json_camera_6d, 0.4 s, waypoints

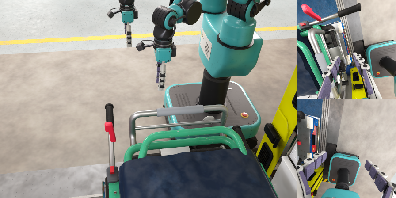R -99 -287 1407, -2 75 66, -14 -65 75, 116. L 45 -64 1105, -3 80 60, -10 -60 79, 44. Camera 1472, 2 -76 -65
{"right": {"position": [-0.099, -0.287, 1.407], "rotation": [-0.991, 0.077, -0.112, -0.135, -0.652, 0.746], "gripper": 0.116}, "left": {"position": [0.045, -0.064, 1.105], "rotation": [-0.994, 0.034, -0.102, -0.101, -0.603, 0.791], "gripper": 0.044}}

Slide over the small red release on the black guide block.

{"right": {"position": [-0.099, -0.287, 1.406], "rotation": [-0.991, 0.076, -0.113, -0.135, -0.651, 0.747], "gripper": 0.116}, "left": {"position": [-0.019, -0.021, 1.025], "rotation": [-0.995, 0.021, -0.101, -0.094, -0.583, 0.807], "gripper": 0.044}}
